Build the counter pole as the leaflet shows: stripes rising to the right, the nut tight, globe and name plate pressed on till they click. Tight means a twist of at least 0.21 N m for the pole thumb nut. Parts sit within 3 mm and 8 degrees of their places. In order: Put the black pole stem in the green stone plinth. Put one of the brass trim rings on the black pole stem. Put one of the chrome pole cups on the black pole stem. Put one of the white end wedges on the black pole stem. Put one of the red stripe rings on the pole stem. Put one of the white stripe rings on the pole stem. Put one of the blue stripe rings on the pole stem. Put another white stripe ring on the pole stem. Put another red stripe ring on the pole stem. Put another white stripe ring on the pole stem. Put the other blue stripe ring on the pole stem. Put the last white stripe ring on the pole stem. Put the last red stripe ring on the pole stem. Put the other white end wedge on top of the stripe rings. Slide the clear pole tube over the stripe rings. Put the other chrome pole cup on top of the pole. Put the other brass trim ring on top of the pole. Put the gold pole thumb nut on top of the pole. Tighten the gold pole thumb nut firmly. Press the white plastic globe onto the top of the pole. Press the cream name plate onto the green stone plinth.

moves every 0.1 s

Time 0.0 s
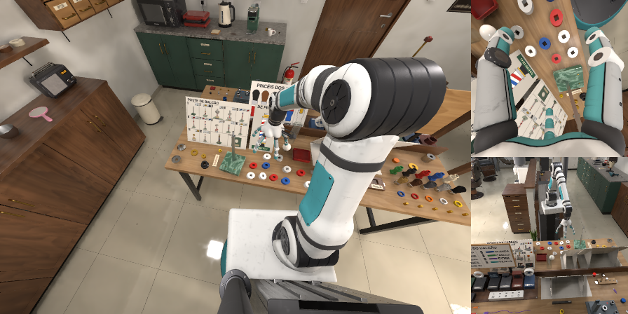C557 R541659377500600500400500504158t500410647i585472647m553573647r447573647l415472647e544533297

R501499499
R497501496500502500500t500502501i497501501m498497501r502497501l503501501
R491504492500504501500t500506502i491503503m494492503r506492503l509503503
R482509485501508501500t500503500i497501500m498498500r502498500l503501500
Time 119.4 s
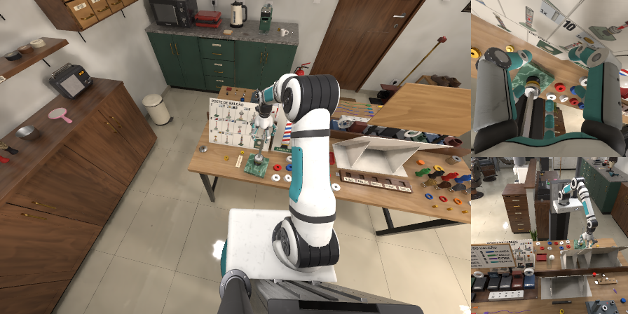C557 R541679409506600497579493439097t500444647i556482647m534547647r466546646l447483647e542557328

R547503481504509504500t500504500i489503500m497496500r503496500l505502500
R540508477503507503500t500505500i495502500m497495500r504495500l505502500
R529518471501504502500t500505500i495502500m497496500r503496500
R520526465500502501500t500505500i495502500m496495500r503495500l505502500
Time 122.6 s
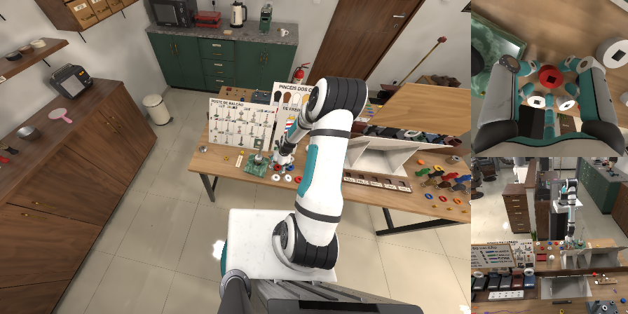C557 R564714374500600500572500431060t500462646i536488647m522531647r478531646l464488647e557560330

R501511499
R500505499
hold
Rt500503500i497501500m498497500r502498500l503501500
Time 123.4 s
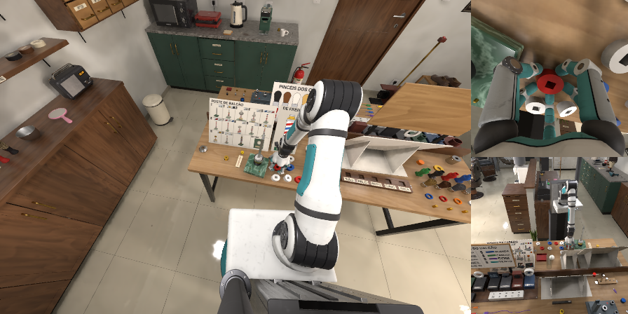C557 R564718374500600500572500431042t500470645i527492644m517523644r483523644l472491644e557562332

Rt500511496i486504494m491488494l514504494
Rt500507498i490503496m493491496r506492497l512504496
Rt500508498i488504496m492490496r507490496l513505495
Ri488504495
Rt500508497m492490495r507490495l514505494
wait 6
R501499499
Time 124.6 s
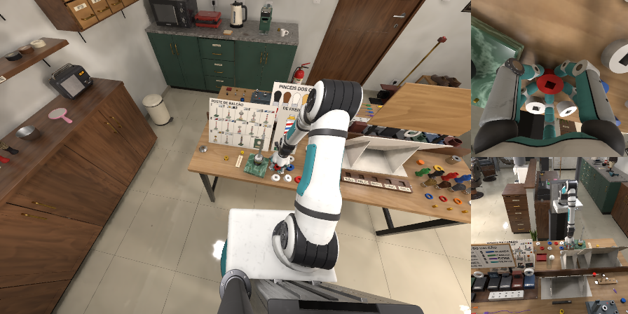C557 R564717374500600500572500431040t500471645i526492644m517522644r484522644l473491645e557562332

R500497499
R500493499
R500489499
R501487499
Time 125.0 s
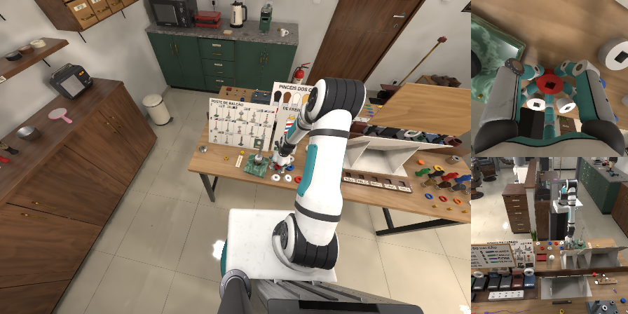C557 R564714374500600500572500431040t500471645i526492644m517522644r484522644l473491645e557560331

R501487499
R500490500
R500495499
hold
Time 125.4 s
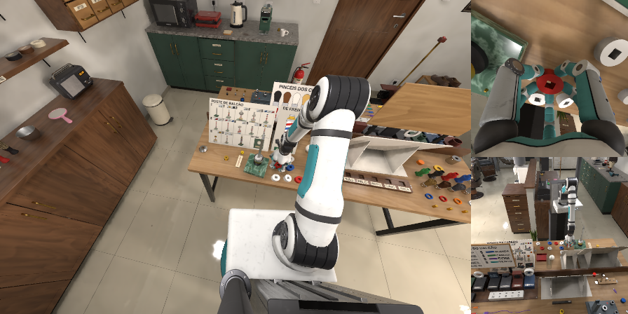C557 R564711374500600500572500431040t500471645i526492644m517522644r484522644l473491645e557558329

hold
hold
R500496501500499500500
R499493502500496500500
R498492505501491500500
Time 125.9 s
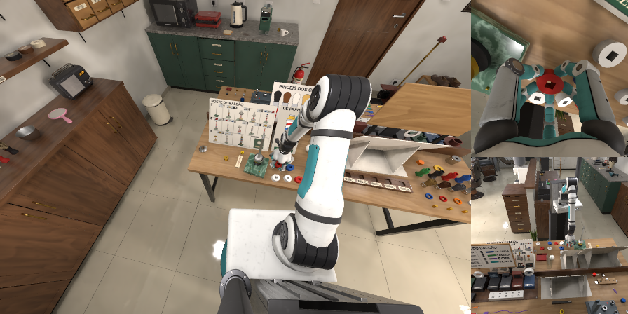C557 R564710375500600500575500434040t500471645i526492644m517522644r484522644l473491645e556557328

R498492508501487500500i488505494r508491494
R497493511500484500500
R497494512500482500500
R497495512500481500500
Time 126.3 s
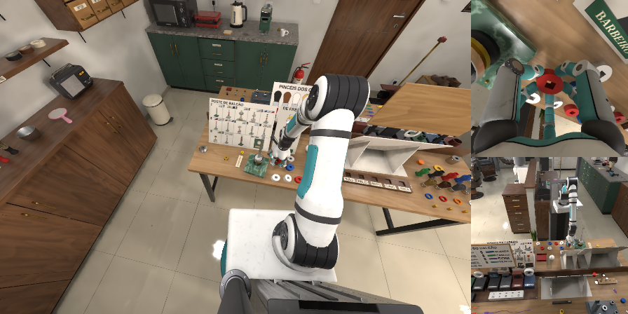C557 R562707380500600501589500454040t500471645i526492644m517522644r484522644l473491645e555557328

R496495512500481500500
R496495512500481500500
R496495512500481500500
R496495511500482501500
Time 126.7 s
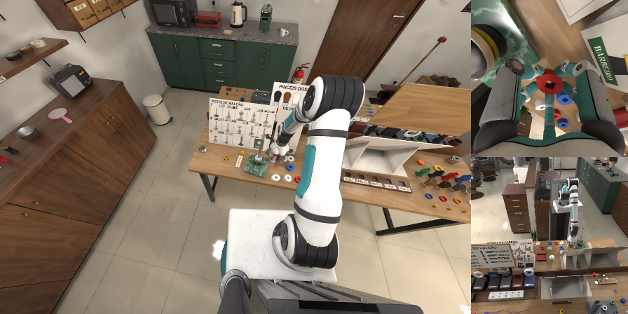C557 R560705386500600500598500481040t500471645i526492644m517522644r484522644l473491645e554558329

R496495512500482501500
R496495512500481500500
R496495512501481500500
R497495512500481500500
